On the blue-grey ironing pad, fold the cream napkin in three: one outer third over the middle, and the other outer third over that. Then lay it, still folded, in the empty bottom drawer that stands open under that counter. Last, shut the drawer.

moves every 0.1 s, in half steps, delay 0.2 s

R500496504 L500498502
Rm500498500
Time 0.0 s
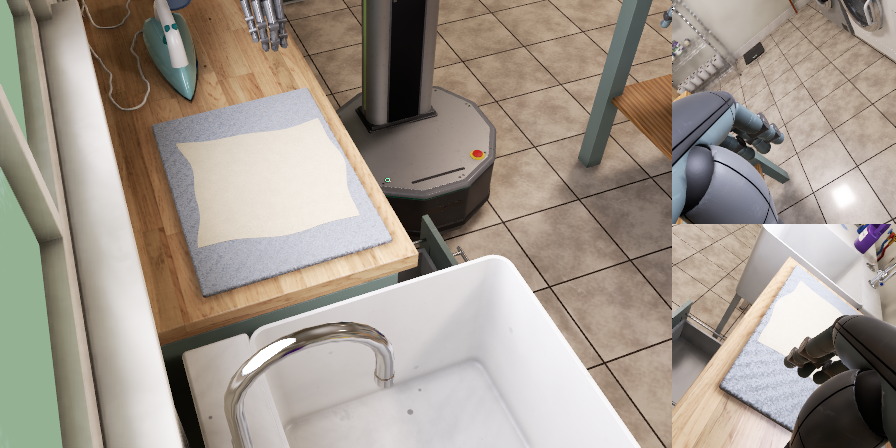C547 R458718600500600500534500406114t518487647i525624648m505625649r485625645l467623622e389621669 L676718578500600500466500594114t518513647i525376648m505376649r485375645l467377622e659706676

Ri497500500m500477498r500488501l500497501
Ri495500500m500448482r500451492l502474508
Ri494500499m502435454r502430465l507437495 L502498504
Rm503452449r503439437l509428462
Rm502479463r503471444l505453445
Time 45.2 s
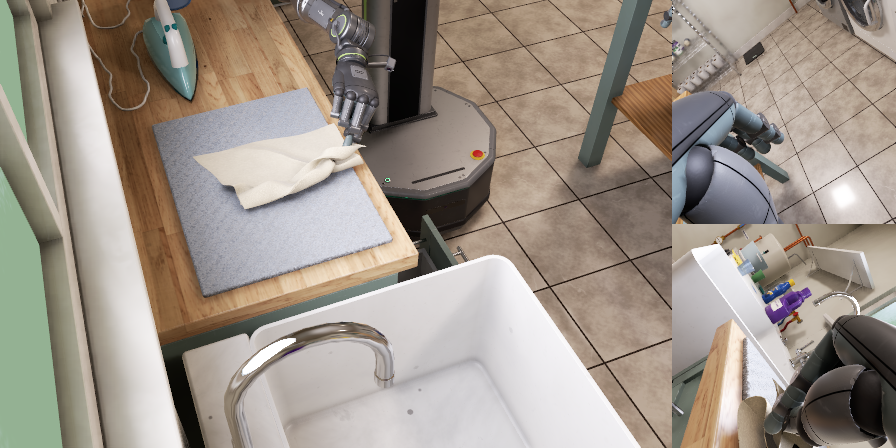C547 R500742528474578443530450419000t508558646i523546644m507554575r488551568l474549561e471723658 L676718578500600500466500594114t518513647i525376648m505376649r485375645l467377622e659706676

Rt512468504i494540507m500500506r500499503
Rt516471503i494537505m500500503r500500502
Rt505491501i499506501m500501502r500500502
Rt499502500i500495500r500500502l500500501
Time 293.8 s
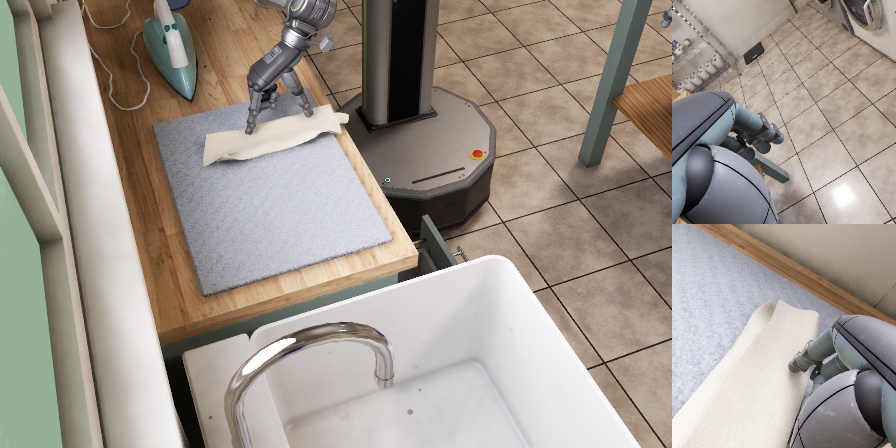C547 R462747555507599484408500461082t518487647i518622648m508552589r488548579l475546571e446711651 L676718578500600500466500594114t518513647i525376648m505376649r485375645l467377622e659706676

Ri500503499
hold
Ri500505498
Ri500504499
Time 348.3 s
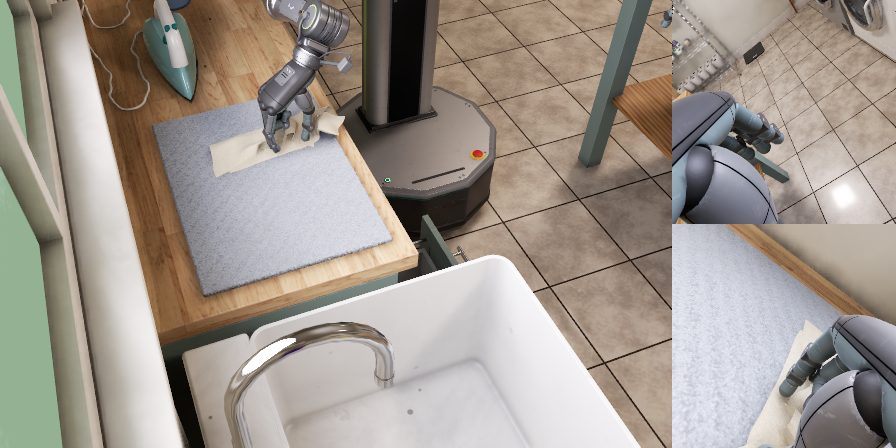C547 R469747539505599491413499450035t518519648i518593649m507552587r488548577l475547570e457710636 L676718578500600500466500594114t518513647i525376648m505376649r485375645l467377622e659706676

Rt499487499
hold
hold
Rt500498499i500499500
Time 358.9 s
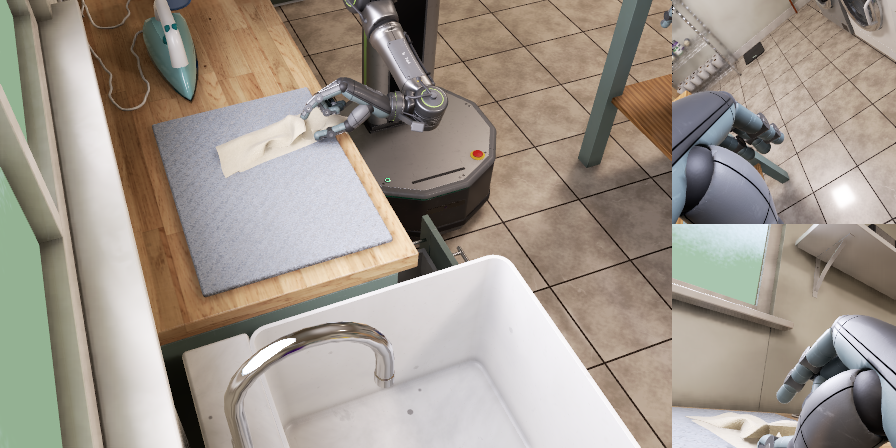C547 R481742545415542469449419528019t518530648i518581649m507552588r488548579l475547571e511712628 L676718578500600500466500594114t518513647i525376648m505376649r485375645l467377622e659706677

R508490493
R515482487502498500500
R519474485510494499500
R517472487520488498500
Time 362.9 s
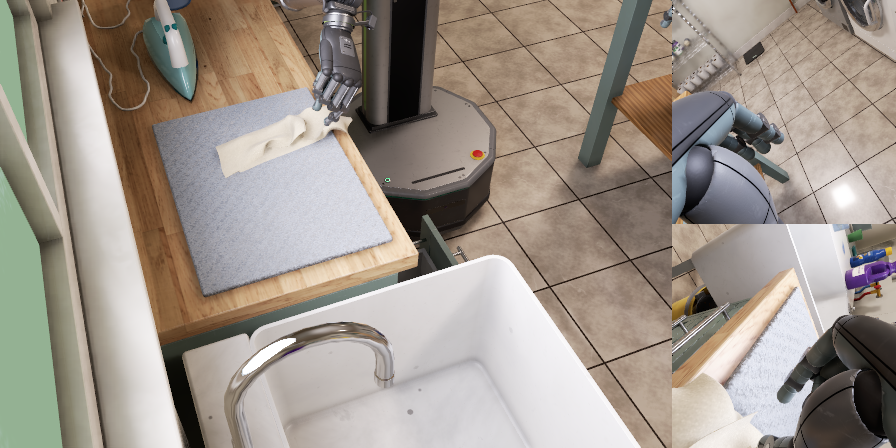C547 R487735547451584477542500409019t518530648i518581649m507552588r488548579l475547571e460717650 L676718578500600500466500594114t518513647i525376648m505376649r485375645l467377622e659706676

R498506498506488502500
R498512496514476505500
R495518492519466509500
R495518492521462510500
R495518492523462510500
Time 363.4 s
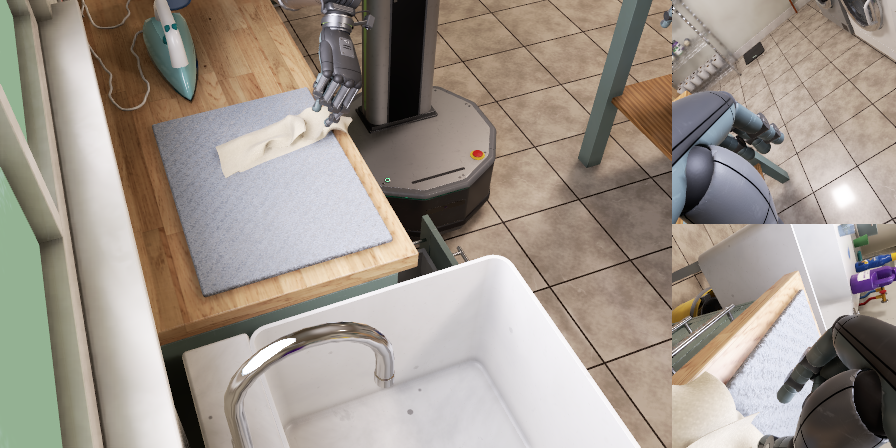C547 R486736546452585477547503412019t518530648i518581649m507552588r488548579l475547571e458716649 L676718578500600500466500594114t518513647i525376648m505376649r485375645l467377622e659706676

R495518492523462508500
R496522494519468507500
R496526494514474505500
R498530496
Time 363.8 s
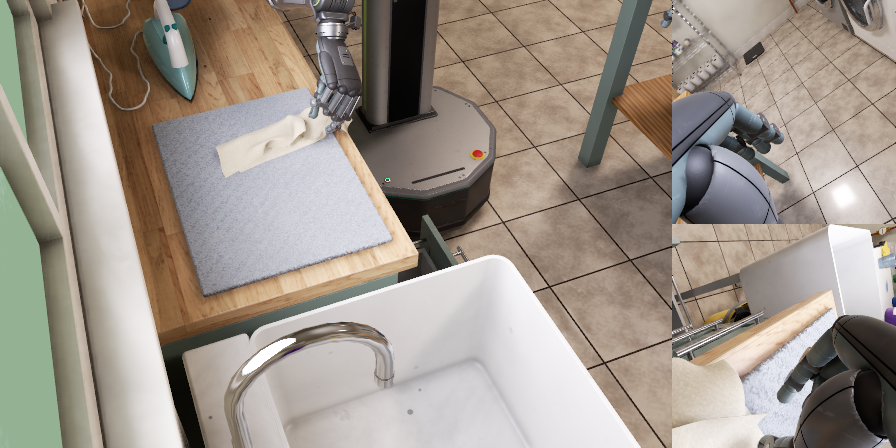C547 R486740545451585478563516424019t518530648i518581649m507552588r488548579l475547571e454712645 L676718578500600500466500594114t518513647i525376648m505376649r485375645l467377622e659706676

R498530496504492502500
R498522498
hold
hold
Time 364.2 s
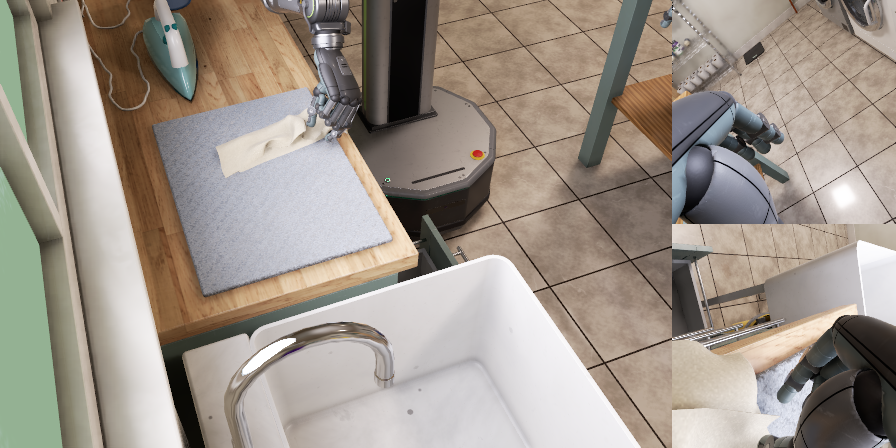C547 R485744544452585478570522433019t518530648i518581649m507552588r488548579l475547571e453711643 L676718578500600500466500594114t518513647i525376648m505376649r485375645l467377622e659706676

hold
Ri499500500
hold
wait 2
Ri500501500
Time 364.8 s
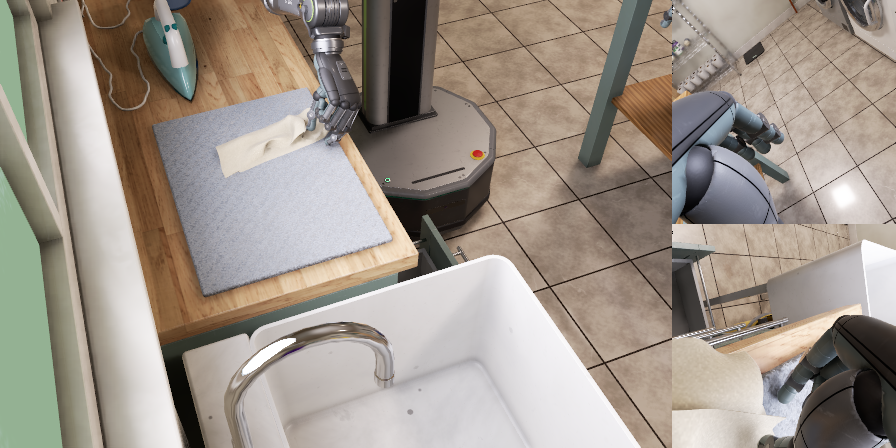C547 R485746543452585478571522433019t518530648i518581649m508552588r488548579l475547571e454712643 L676718578500600500466500594114t518513647i525376648m505376649r485375645l467377622e659706677

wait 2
R498498504t500505500i500496500
R495498508t500507500i500495500
R493498511
R491498513t500506500i500495500
R491498511t500505500i500495500
R491498511t500505500i501495500
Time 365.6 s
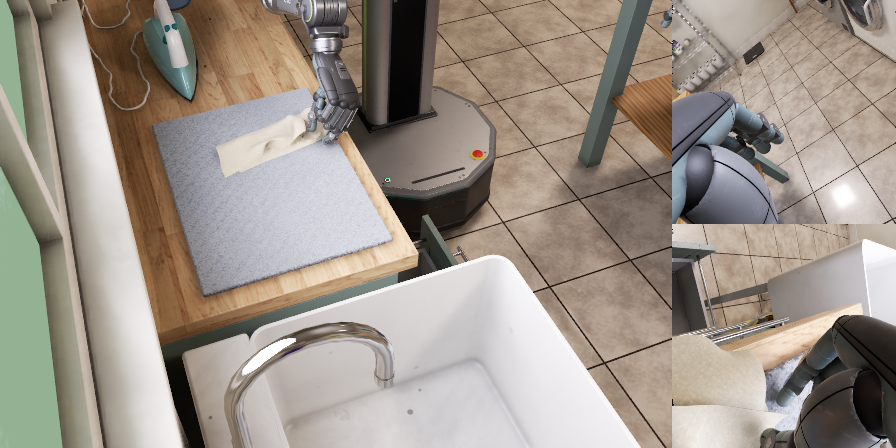C547 R484746544452585478571522433010t518536648i518577649m508552588r488548579l475547571e453712644 L676718578500600500466500594114t518513647i525376648m505376649r485375645l467377622e659706676

Rt500506500i501495500
Rt500506500i501495500
Rt500506500i500495500
Rt500506499i500495500
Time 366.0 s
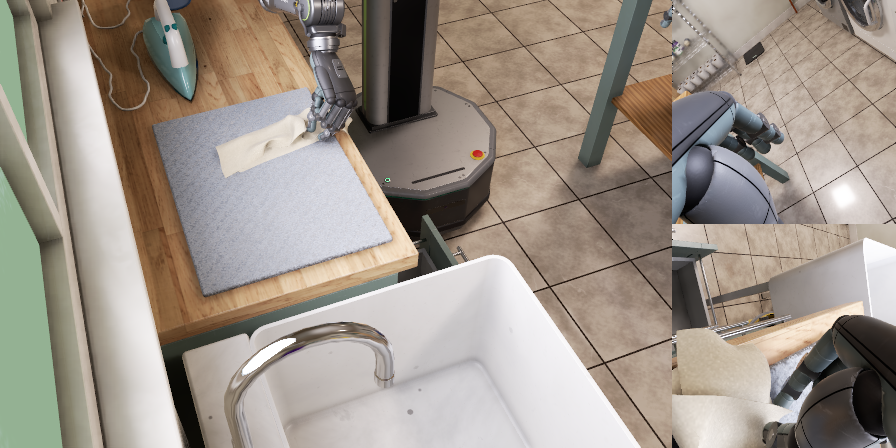C547 R483746545452585478571522433001t518543649i519571649m508552588r488548579l475547571e451711645 L676718578500600500466500594114t518513647i525376648m505376649r485375645l467377622e659706676

Rt499506499i500495500
Rt500505500i501494500
Ri501494500
Rt500506500i501492499
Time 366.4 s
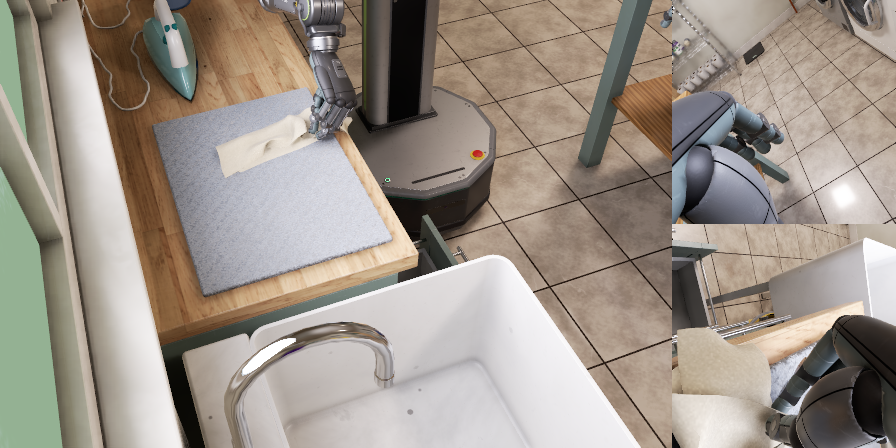C547 R483746545452585478571522433000t518549648i519566650m507552588r488548579l475547571e451711645 L676718578500600500466500594114t518513647i525376648m505376649r485375645l467377622e659706676

Rt500505499i501495499
Rt500510497i501490497m500500499r500500499l500500499
Rt501515494i502484495m500500496r500500496l500500497
Rt501517493i503482493
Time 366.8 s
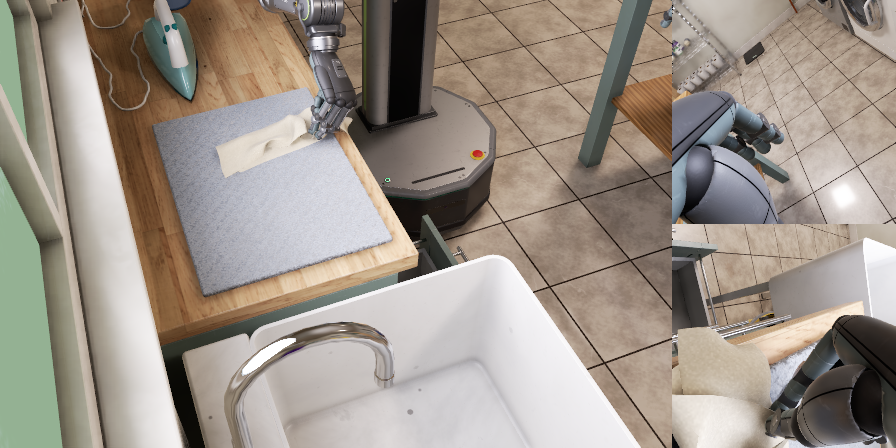C547 R483746545452585478571522433000t518549650i519565650m507552588r488548579l475547571e451711645 L676718578500600500466500594114t518513647i525376648m505376649r485375645l467377622e659706676

Ri503483494m500500496r500500496l501501497
Rm500500496r500500497l501501497
Rm500500496r500500497l501501497
Rm500500496r500501497l500500497
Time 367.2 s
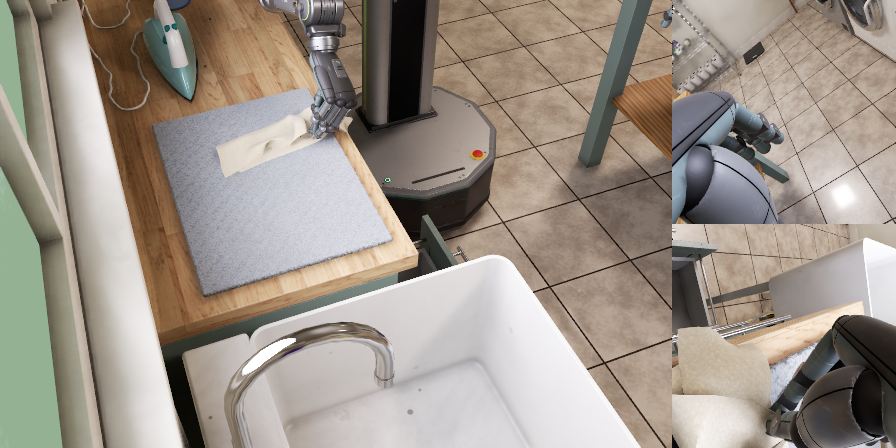C547 R483746545452585478571522433000t518549649i520562650m507552583r488548574l475547567e451711645 L676718578500600500466500594114t518513647i525376648m505376649r485375645l467377622e659706676

Rm500500496r500501497l500500497
R504490504500496502500r500501497
R511482507502492506500m500500497r500501497l500501497
R519474511505488508500m500501497r500501497
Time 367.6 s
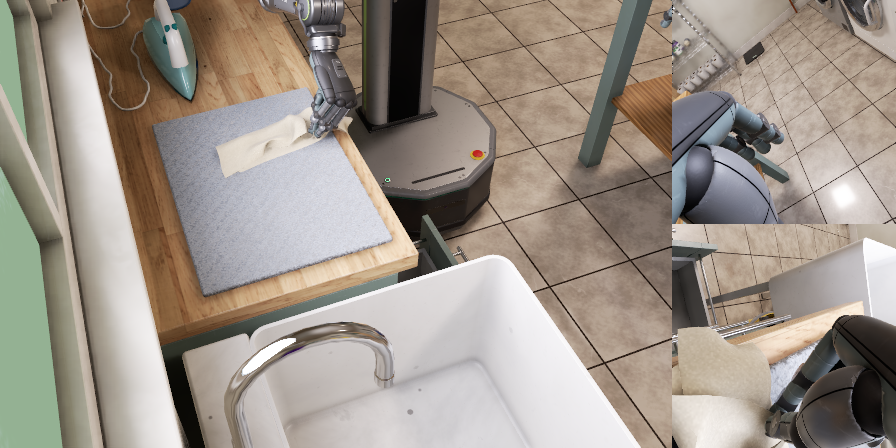C547 R483746545452585478571522433000t518548649i520561649m508552578r488548570l475548563e451711645 L676718578500600500466500594114t518513647i525376648m505376649r485375645l467377622e659706676

R527472514507486512500
R533476518509482515500m500502498r499502499l500501499
R538482521509478519500r499502499
R542488525512474521500
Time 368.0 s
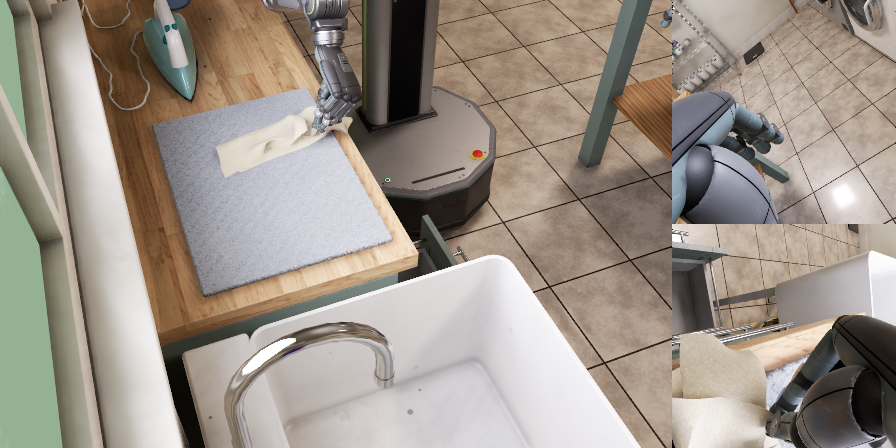C547 R485743547450583476574527438000t518549649i520561649m508553575r489549567l474549561e453711644 L676718578500600500466500594114t518513647i525376648m505376649r485375645l467377622e659706676

R542494527512472523500t502518494
R542498527512474523500
R542502527512476523500
R540504525512480521500
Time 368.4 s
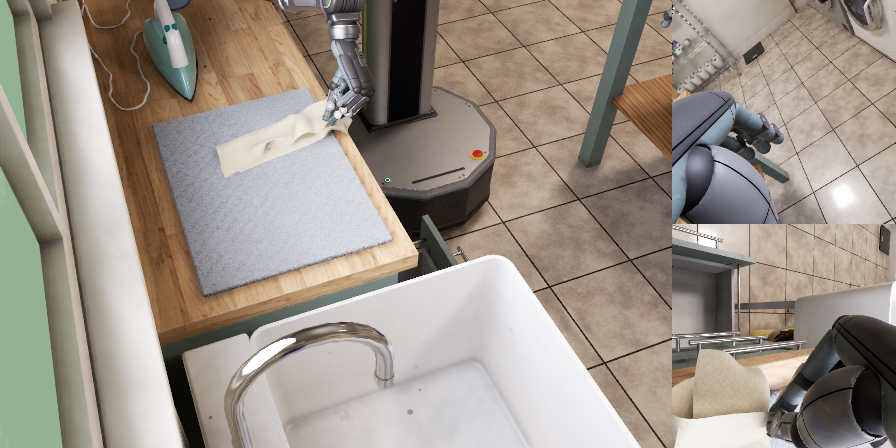C547 R491741550444578474578539451000t517549649i520561649m508554574r488551567l474550560e460714642 L676718578500600500466500594114t518513647i525376648m505376649r485375645l467377622e659706676

R536506523509482519500
R527506518507486516500
hold
hold
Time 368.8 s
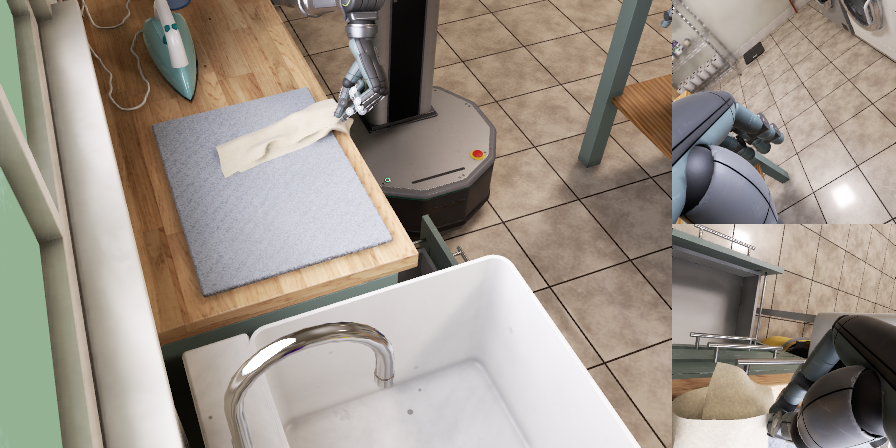C547 R497742553438573471578550462000t517549649i520561650m508554574r488551567l474550560e471717643 L676718578500600500466500594114t518513647i525376648m505376649r485375645l467377622e659706676

hold
hold
hold
R506500504
R515502507
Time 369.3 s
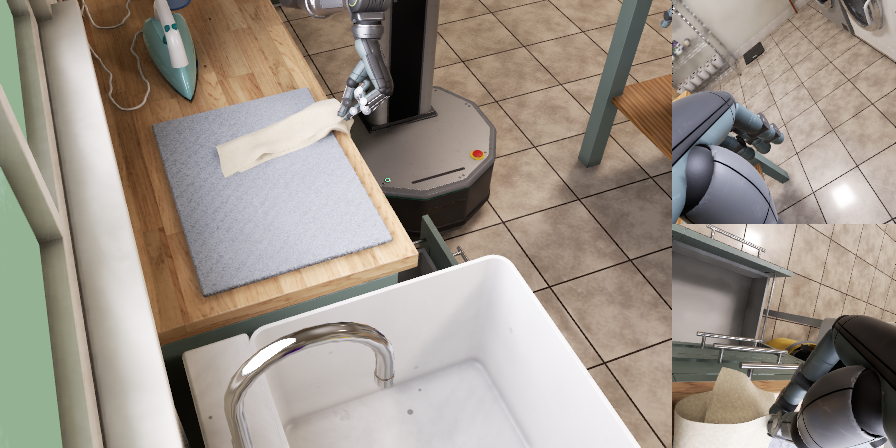C547 R498743554437572470577553465000t516549649i520561650m508554574r488551567l474550560e474719643 L676718578500600500466500594114t518513647i525376648m505376649r485375645l467377622e659706676

R521504508
R523504510
R523502508
R521502508
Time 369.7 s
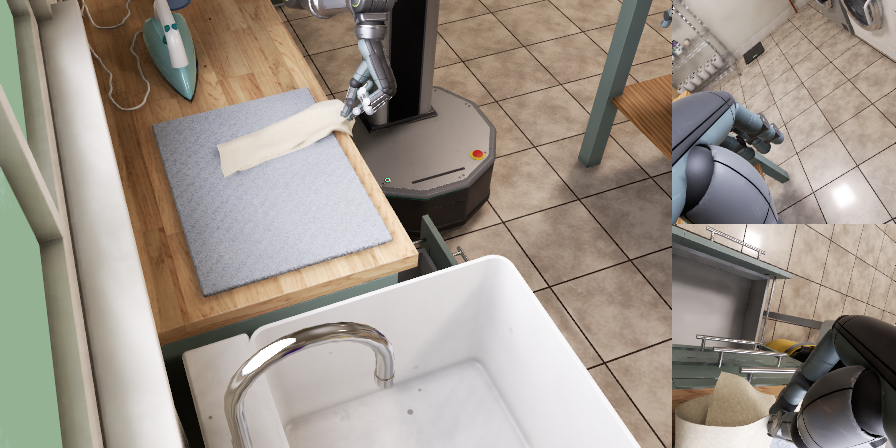C547 R500743555437572471577553465000t516549649i520561650m508554574r488551567l474550560e476719644 L676718578500600500466500594114t518513647i525376648m505376649r485375645l467377622e659706677

R515502507
hold
hold
hold
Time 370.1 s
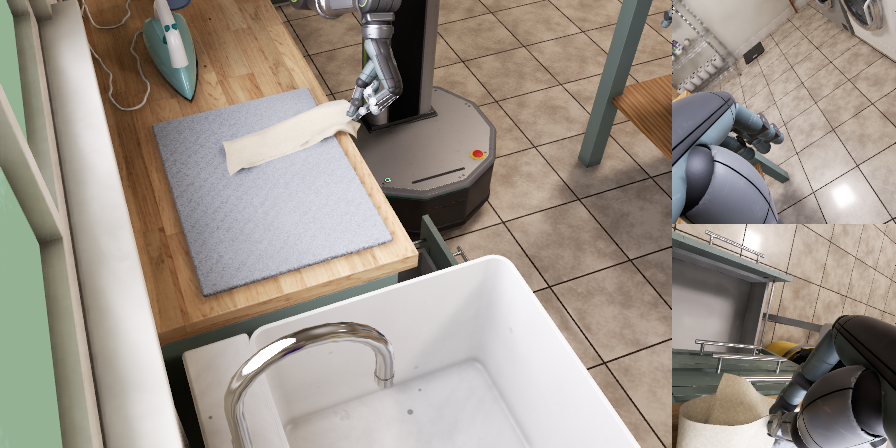C547 R503744555437572471577553465000t516549649i520561650m508554574r488551567l474550560e480720645 L676718578500600500466500594114t518513647i525376648m505376649r485375645l467377622e659706676

R500498502
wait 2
R500502502t503517494m500500501
R500506502t502509496i501493497m500499504r500499502l501499502
R500510502t502496499i499507500m500497509r500499504l501499504
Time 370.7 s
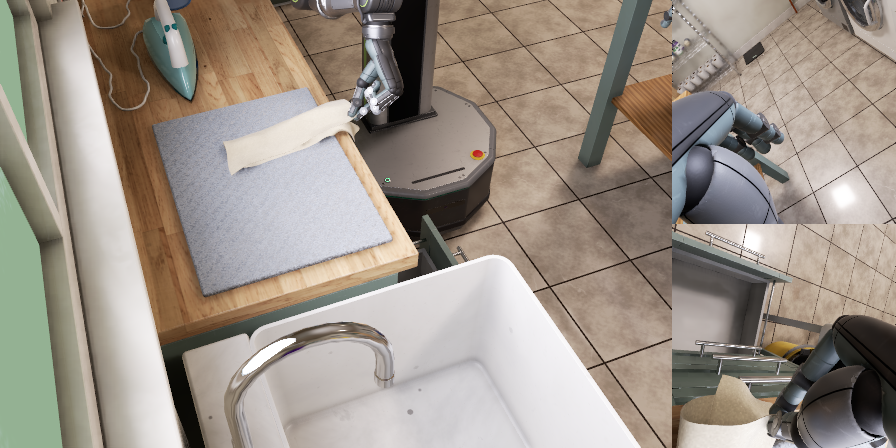C547 R504744556437572471577553465000t516549649i520561650m508554574r488551567l474550560e481720645 L676718578500600500466500594114t518513647i525376648m505376649r485375645l467377622e659706676

R502512502t502487500i498516501m500498513r500497510l501498509
R502512502t502486500i498515500m500499506r500498506l500498505
R504510504t501489500i499510499m500500503r500499503l500499503
R515498507t500496500i500502499m500500502r500500503l500500502
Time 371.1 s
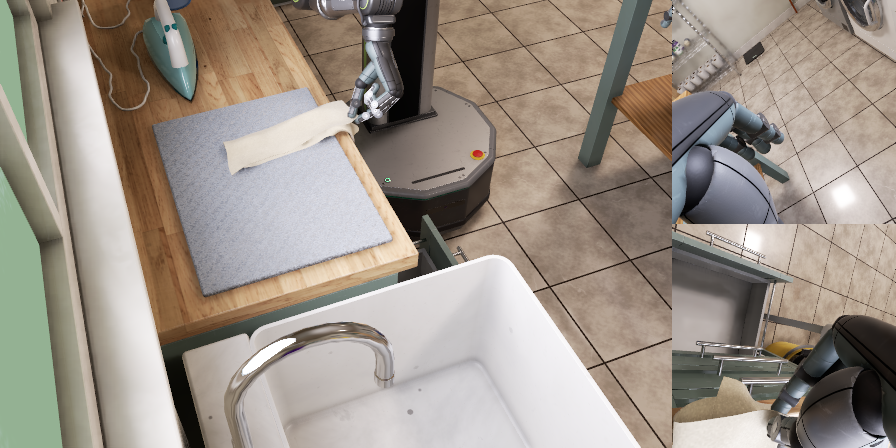C547 R504746556437572471577553465000t517546648i519567650m508551583r488549571l475548565e481721646 L676718578500600500466500594114t518513647i525376648m505376649r485375645l467377622e659706677

R529482512
R535464515500504498500
R535454517498512494500i500499500r500500502l501500501
R523454514493524490500r500500501
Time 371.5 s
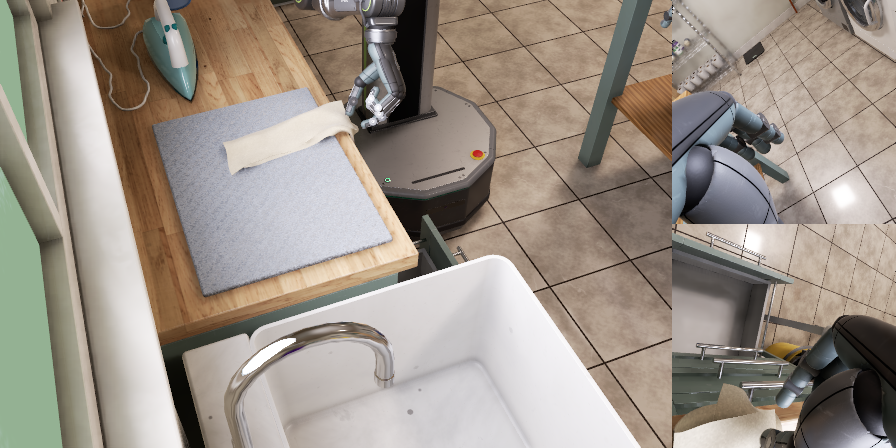C547 R506746556437572471577553465011t518535648i518577649m508551588r488548577l474547569e483721646 L676718578500600500466500594114t518513647i525376648m505376649r485375645l467377622e659706677

R511460509491532487500l500499501
R502472506491528489500l500499501
hold
hold
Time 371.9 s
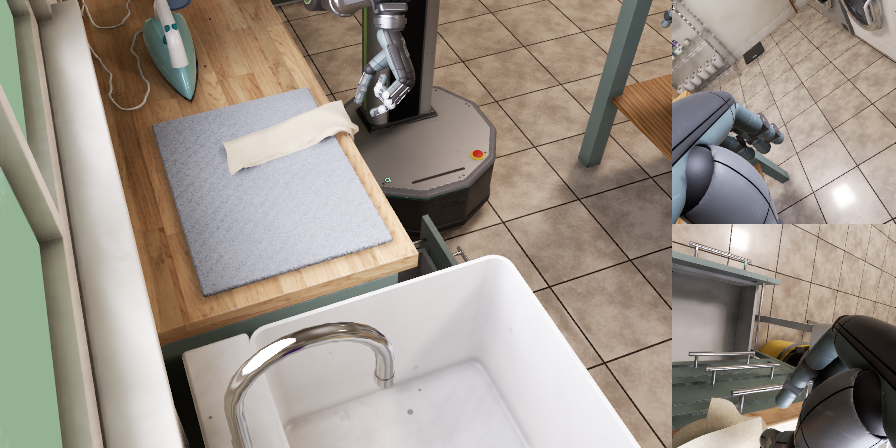C547 R510740558437574475575549456010t518535648i518576649m508551588r488548579l475547570e487721646 L676718578500600500466500594114t518513647i525376648m505376649r485375645l467377622e659706676

hold
hold
hold
R494488502496514494500t500497500i500504500
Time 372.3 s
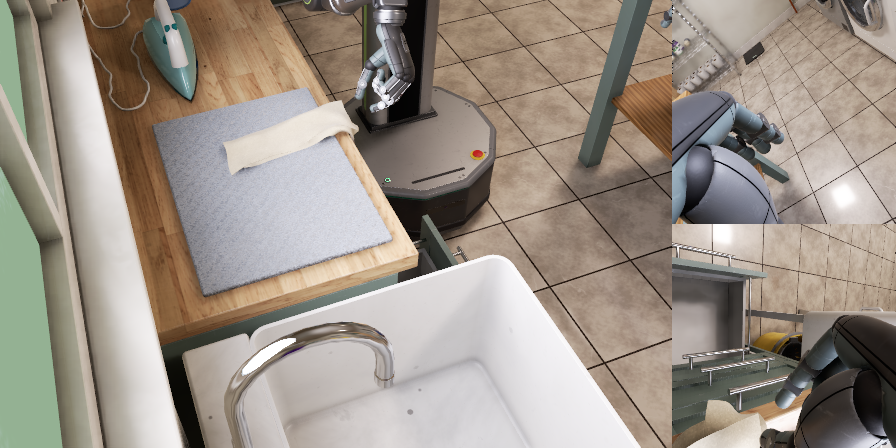C547 R510738559438575478573545449010t518535648i518576649m508551588r488548579l474546571e487721645 L676718578500600500466500594114t518513647i525376648m505376649r485375645l467377622e659706676

R488478503493528488500t500493500i500507500
R482468503489540485500t500490500i500510500
R478464504487546483500t500489500i499511500
R470464502487548483500t500489500i499511500
R464468501487548483500t500488500i500511500
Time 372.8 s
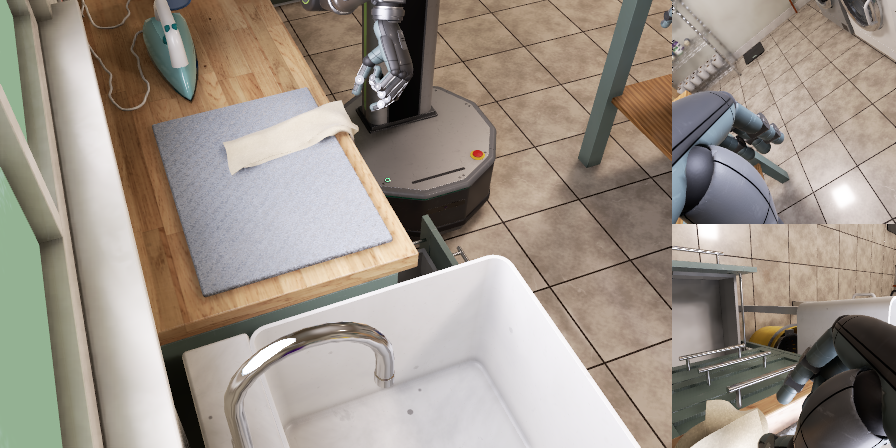C547 R509736559439577482569541440020t518529648i519582649m508552588r488548579l474546571e486721645 L676718578500600500466500594114t518513647i525376648m505376649r485375645l467377622e659706677

R464476501487546483500t500488500i500511500
R466482499487546483500t500488500i500511500
R470488498487546483500t500489500i500511500
R472490498485548483500t500489500i500511500
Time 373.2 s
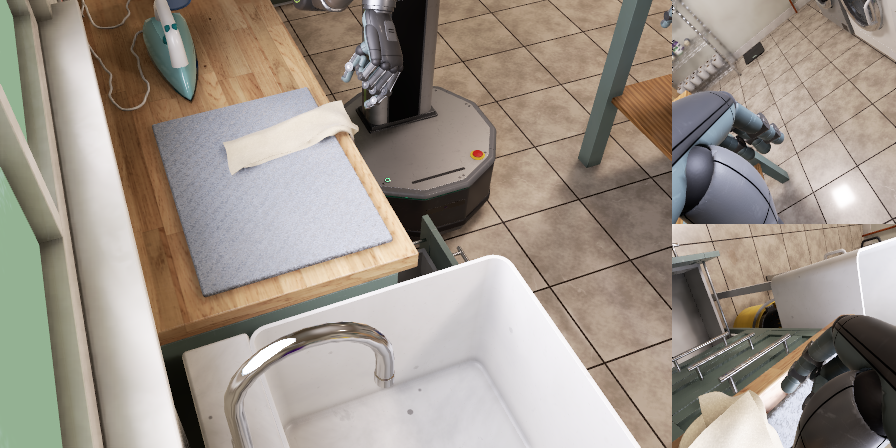C547 R504731559443582492554530421041t518515648i518596649m508552588r488548579l474546571e481720643 L676718578500600500466500594114t518513647i525376648m505376649r485375645l467377622e659706677

R474494500485548483500t500489500i500511500
R474494500485548483500t500488500i500511500
R470496500487546483500i500508500
R466496499487546483500
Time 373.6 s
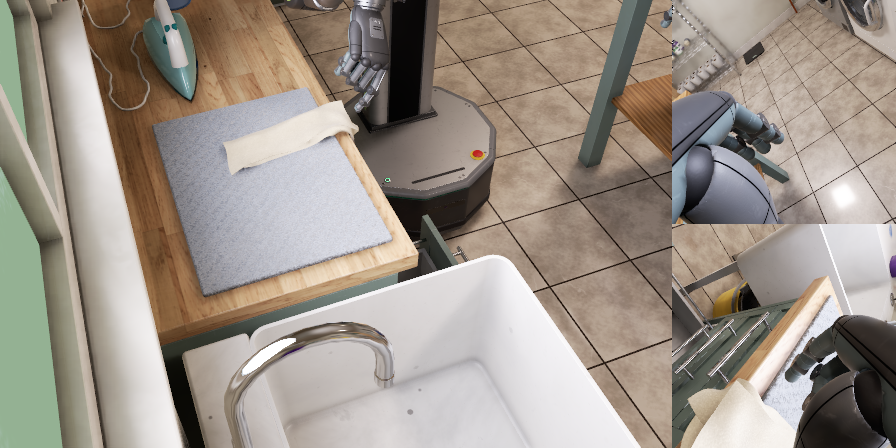C547 R500730559450587499534519408062t518501648i518610649m508552588r488548579l474546571e477719643 L676718578500600500466500594114t518513647i525376648m505376649r485375645l467377622e659706677

R462496499487546483500
R462496499487548483500
R462496499487548483500
R462496499487548483500
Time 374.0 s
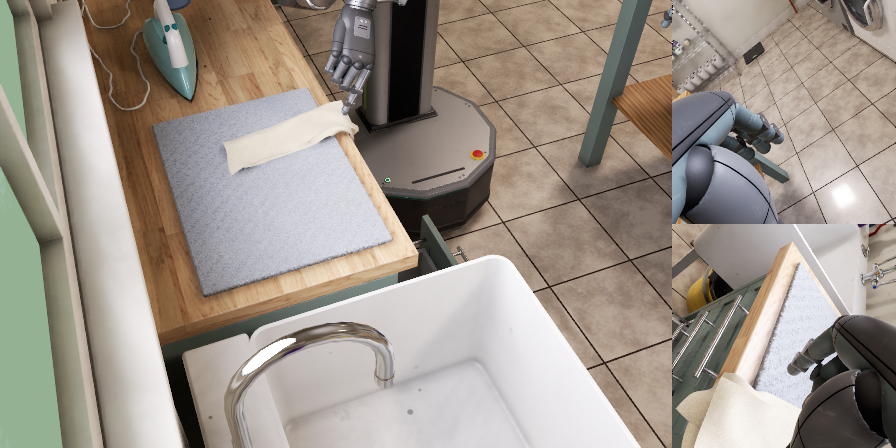C547 R495730559460591504511510401074t518493648i518618649m508552588r488548579l474546571e472718644 L676718578500600500466500594114t518513647i525376648m505376649r485375645l467377622e659706676

R462498499487546483500
R462496499485546483500
R464496501485546483500
R466496501485548483500
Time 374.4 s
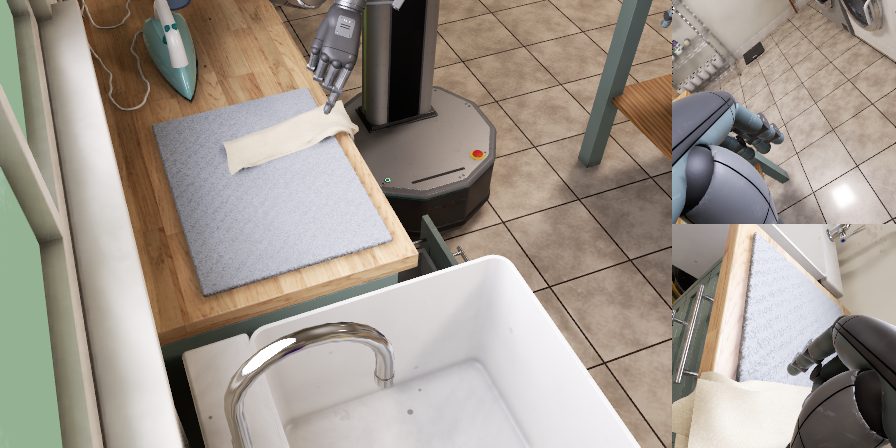C547 R490730559470595507486503401074t518493648i518618649m508552588r488548579l474546571e467717644 L676718578500600500466500594114t518513647i525376648m505376649r485375645l467377622e659706676

R466498501487548483500
R468500500487548483500
R466500501487546483500
R460500501487546483500
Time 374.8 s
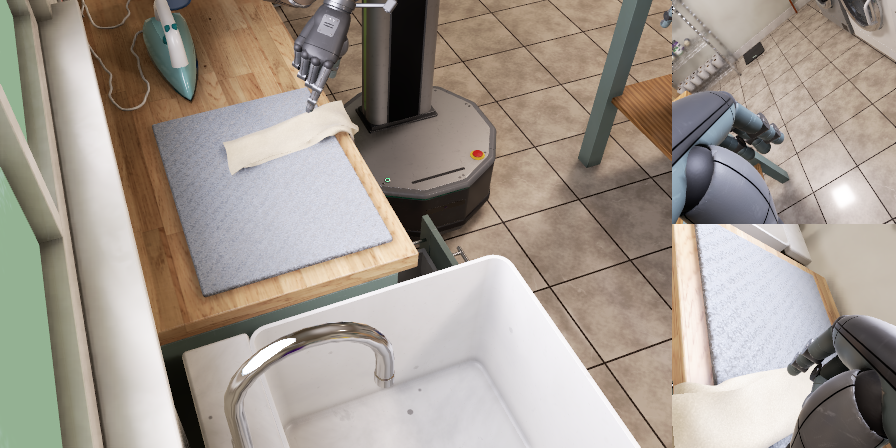C547 R485730558481598505461498408074t518493648i518618649m508552588r488548579l474546571e462715644 L676718578500600500466500594114t518513647i525376648m505376649r485375645l467377622e659706676

R448506498487546483500
R433510495487548483500
R427514493487548483500
R425516492487548483500
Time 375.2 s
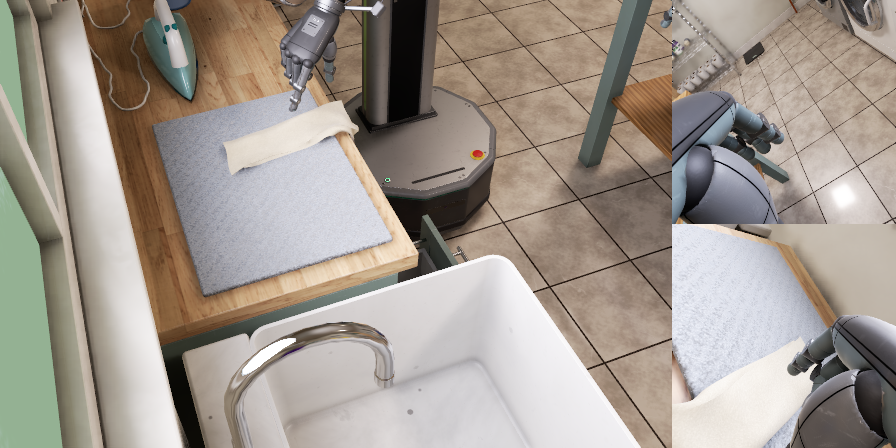C547 R479731558492600502439496421074t518493648i518618649m508552588r488548579l474546571e457713644 L676718578500600500466500594114t518513647i525376648m505376649r485375645l467377622e659706676

R429518493487546483500
R433518493487544485500
R452512496489532489500
hold
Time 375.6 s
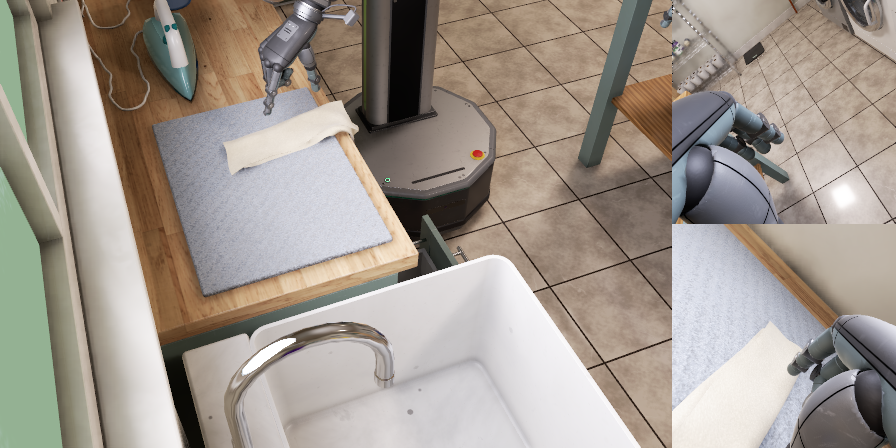C547 R468734556501600496420498439074t518493648i518618649m508552588r488548579l474546571e447709645 L676718578500600500466500594114t518513647i525376648m505376649r485375645l467377622e659706676

hold
hold
R500498502500502500500
hold
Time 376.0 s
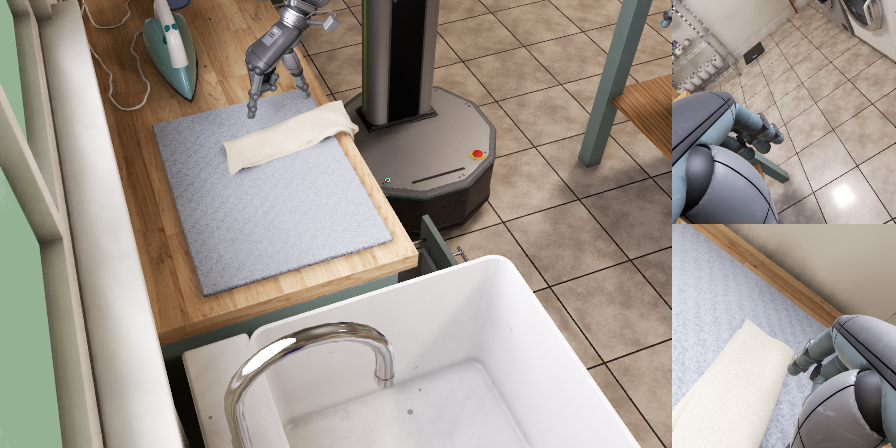C547 R463735555505599491413500451074t518493648i518618649m508552588r488548579l474546571e442706646 L676718578500600500466500594114t518513647i525376648m505376649r485375645l467377622e659706676

hold
R502520500
R504540498
R504554498
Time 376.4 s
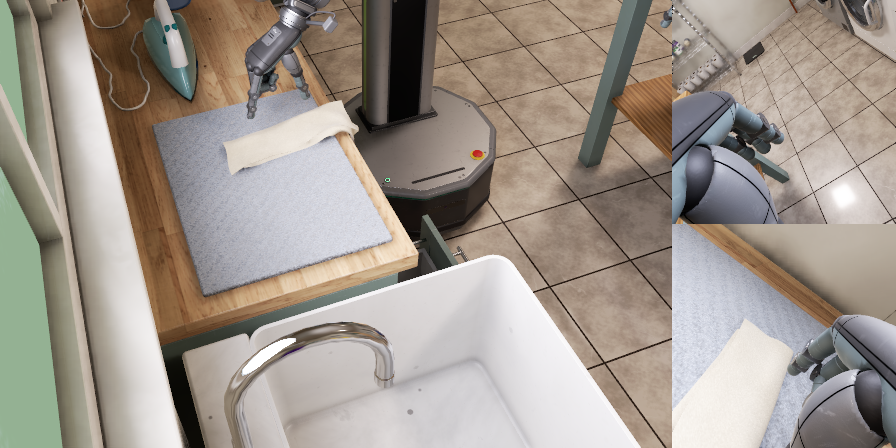C547 R462736555505599491412500452074t518493648i518618649m508552588r488548579l474546571e442706645 L676718578500600500466500594114t518513647i525376648m505376649r485375645l467377622e659706676

R504552498
R502544500
R502536502
R502524504
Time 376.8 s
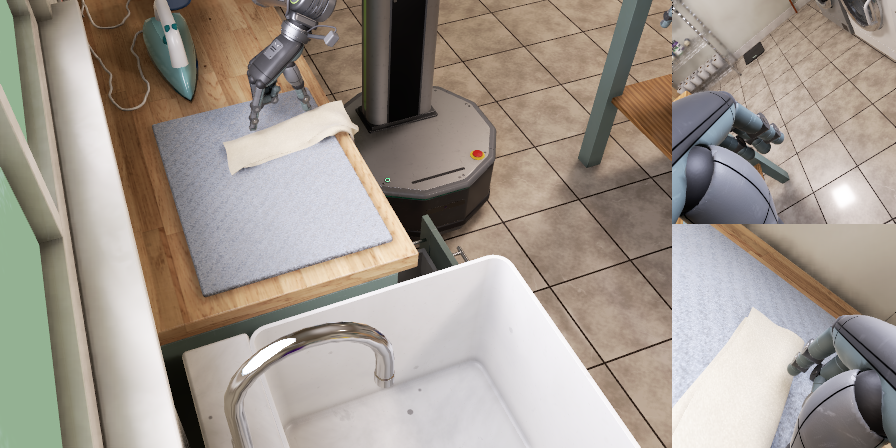C547 R463743554505599491412500452074t518493648i518618649m508552588r488548579l474546571e445709647 L676718578500600500466500594114t518513647i525376648m505376649r485375645l467377622e659706676

hold
hold
hold
R500502502t500500499
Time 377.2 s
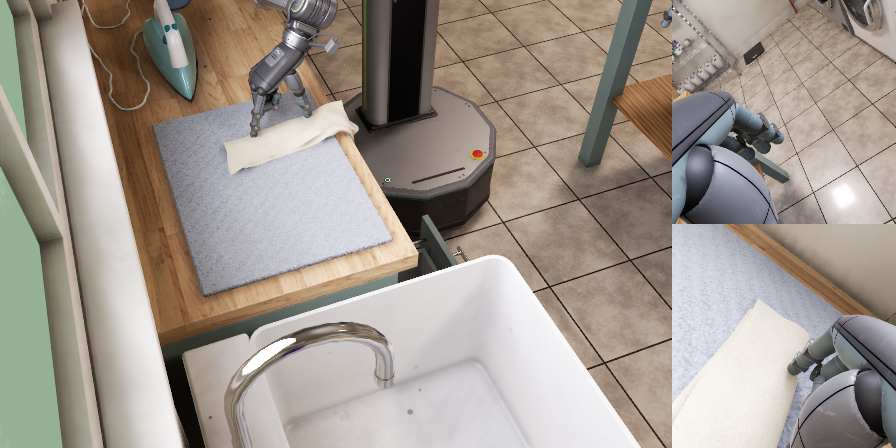C547 R463747554505599491412500452074t518493648i518619649m508552588r488548579l474546571e447711649 L676718578500600500466500594114t518513647i525376648m505376649r485375645l467377622e659706676

hold
hold
hold
R500482502i500499500
R496464500
